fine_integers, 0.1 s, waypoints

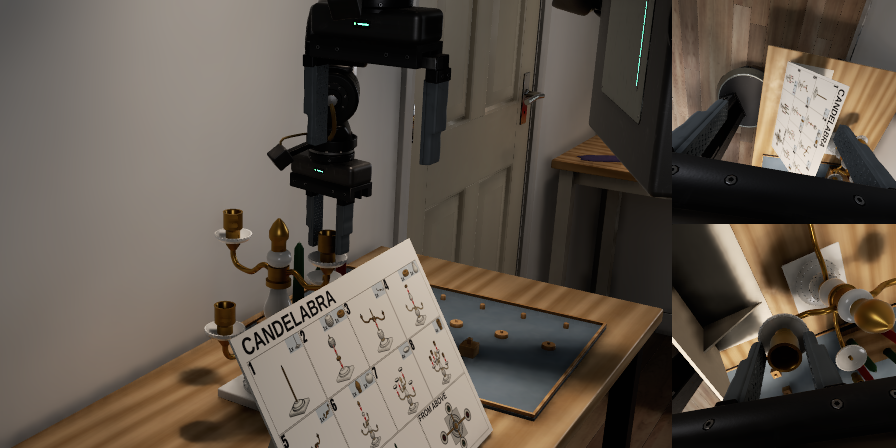R 483 -126 1064, 0 0 -100, 80 -60 0, 40. L 419 295 1308, 0 0 -100, 87 -50 -1, 110. Camera 399 1166 1507, 5 -95 -31, -100 -7 3
48336,-12624,106423,28088,13973,-3,3961,41918,29463,130752,-27137,-15727,19,11000

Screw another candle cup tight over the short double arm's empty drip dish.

48329,-12664,106340,25604,18149,6,3961,41922,29439,130801,-27142,-15719,15,11000
